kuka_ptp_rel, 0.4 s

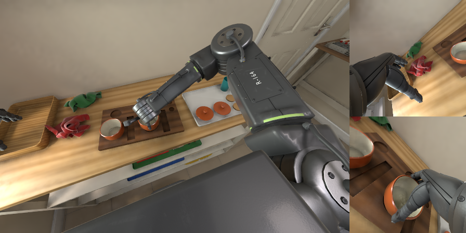R joints 101 17 -120 116 49 -71 112, 465 -7 935, -1 -1 -100, 100 0 -1, 81, tips 13 -17 100, 18 93 102, 4 90 105, -11 88 103, -24 86 87. L joints 0 81 21 126 75 -82 33, 432 371 1110, 0 0 -100, -100 0 0, 81, tips 13 10 103, 18 -89 104, 3 -90 105, -11 -90 102, -24 -88 86. Torso joints 752. Base. Head -20 55. Camera 121 -23 1411, 54 -20 -82, -34 -94 0

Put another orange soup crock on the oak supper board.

R: PTP_REL {A1 -1.08, A2 -0.07, A3 -0.48, A4 -0.43, A5 -1.22, A6 0.15, A7 0.37}
R: GRIP(80.4)
